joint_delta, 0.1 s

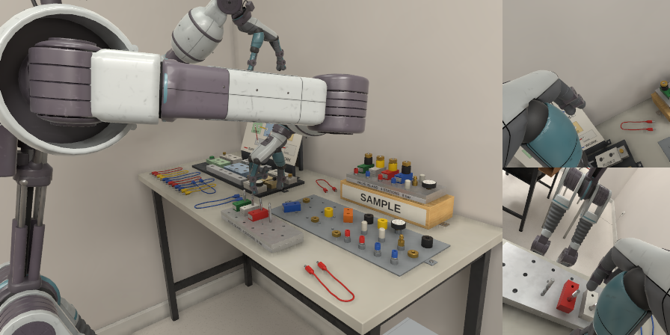R joints 94 25 -94 86 -63 91 73, 590 -4 969, 0 0 -100, -97 24 0, 43, tips 21 15 153, 21 101 155, 8 54 93. L joints 91 35 -45 102 52 -105 45, 751 159 1326, 1 0 -100, -100 0 -1, 119, tips 22 14 152, 30 -130 154, 6 -130 154. Torso joints 534. Camera -125 -869 1372, 58 76 -29, 78 -62 -7

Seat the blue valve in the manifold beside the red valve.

R487472508393502486498500t500500500i500500500m500500500 L501500500500500499500500
